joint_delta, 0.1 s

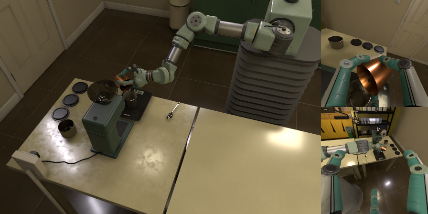R joints 97 34 -34 112 -106 101 -78, 415 -48 577, 29 82 -50, 79 -50 -36, 142, tips 0 -82 147, 71 41 147, -71 41 147. L joints 96 -4 133 83 150 70 166, 733 436 180, 95 12 -29, 29 -69 67, 55, tips 0 21 147, 19 -10 147, -56 -32 147. Torso joints 436. Camera 199 1299 1111, 23 -61 -76, -95 -32 -3

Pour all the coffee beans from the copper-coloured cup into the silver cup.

L491534517494466588518485t500497499i491499497m517509500
